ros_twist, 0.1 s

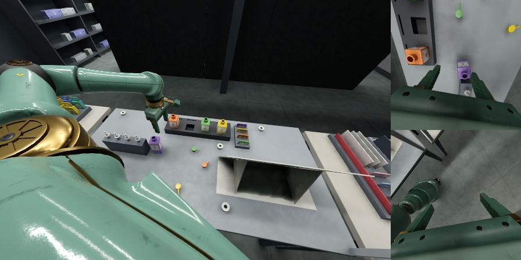R 200 -583 439, 0 0 -100, 0 -100 0, 110. L 335 443 187, 0 1 -100, -94 -34 0, 72. Base. Head 39 49. Camera 106 50 635, 51 42 -75, 63 -77 0

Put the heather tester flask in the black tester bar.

right_twist: {linear: {x: 0.000, y: 0.000, z: 0.000}, angular: {x: 0.00, y: 0.00, z: 0.00}}
right_gripper: {position: 0.110}
left_twist: {linear: {x: -0.135, y: 0.064, z: -0.029}, angular: {x: 0.01, y: 0.02, z: 0.72}}
left_gripper: {position: 0.072}
cmd_vel: {linear: {x: 0.000, y: 0.000}, angular: {z: 0.00}}
head: {pan: 0.00, tilt: 0.00}
